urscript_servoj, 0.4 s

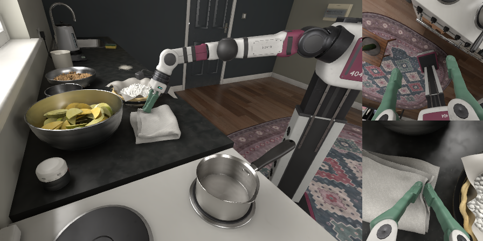R joints 0 80 28 -85 56 -8, 300 -753 37, 32 -31 -89, -82 -56 -10, 3. L joints 112 5 8 -156 115 -158, 527 -21 306, 0 0 -100, 0 -100 0, 100. Torso joints 776. Camera 906 -442 398, -82 -23 -52, -30 95 5
servoj([0.0029, 1.3902, 0.4808, -1.4886, 0.9761, -0.1435]) # right
rq_move(247) # right
servoj([1.9622, 0.0883, 0.1426, -2.7286, 2.0006, -2.7508]) # left
rq_move(0) # left
set_torso([0.776])

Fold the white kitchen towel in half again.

servoj([-0.0020, 1.3964, 0.4911, -1.4947, 0.9754, -0.1332]) # right
rq_move(241) # right
servoj([1.9624, 0.0886, 0.1417, -2.7286, 2.0000, -2.7512]) # left
